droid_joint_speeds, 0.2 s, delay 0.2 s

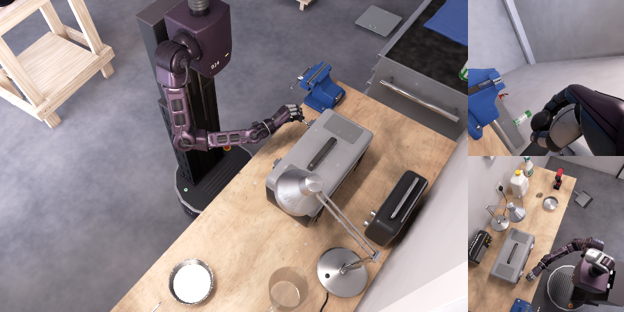R joints 9 19 -48 95 -38 25 41, 390 127 1011, 50 76 -42, -5 51 86, 26, tips 14 17 104, 16 55 105, 3 56 105, -11 52 102, -23 53 92. Torso joints 830. Camera 819 -704 2183, -36 38 -85, 77 64 -4

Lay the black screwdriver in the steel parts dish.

[-0.20, 0.58, -0.14, 0.76, 0.05, -0.67, 0.31, 0.86, 0.000, 0.000, 0.000, 0.000, 0.000, 0.000, 0.000, 0.000, 0.000, 0.000, 0.000, 0.000, 0.000, 0.000, 0.000, 0.000]
